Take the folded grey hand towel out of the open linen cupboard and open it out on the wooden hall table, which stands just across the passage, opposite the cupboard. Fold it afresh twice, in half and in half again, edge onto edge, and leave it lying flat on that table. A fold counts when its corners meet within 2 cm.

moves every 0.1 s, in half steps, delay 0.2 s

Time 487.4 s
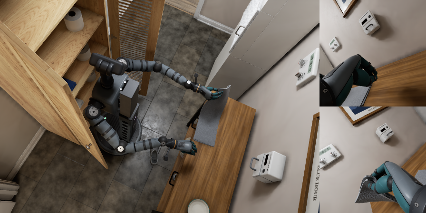C567 R654843423598505519520469407003t512535625i520554626m503553627r487548622l472549609e547859472 L610870323568571480428569501000t515459625i521448626m504449626r487449622l473447609e495862327

Lt501489496i499507497m500503499
R496498499 Lt501485495i499508497m500504499
L494500500t501495499i500504499m500501500
Lt501497499i500503499
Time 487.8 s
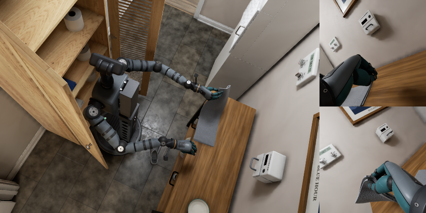C567 R654843423598505519520469407003t512535625i520554626m503553627r487548622l472549609e547859472 L610870323568571480428569501000t515457624i521449626m504451625r487449622l473447609e495862327

Lt501498500
L498498501t501498500i499503499m501500500
Lt501498499i500500499
hold
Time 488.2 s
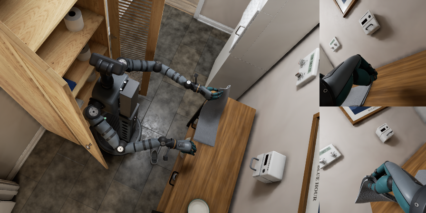C567 R654843423598505519520469407003t512535625i520554626m503553627r487548622l472549609e547859472 L610870323568571480428569501000t514460625i521450625m504450625r487449622l473447609e495863327

hold
Lt500496499
hold
hold
Lt501496499i500499500
hold
Lt501497499
hold
hold
hold
hold
hold
hold
hold
hold
hold
hold
Li501498500
hold
Lt500497499
Li500498500
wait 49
Lt500497498
hold
Lt500496498
Lt500495499i500499500
R487498487506504500500
R474502466519512500500e499500504
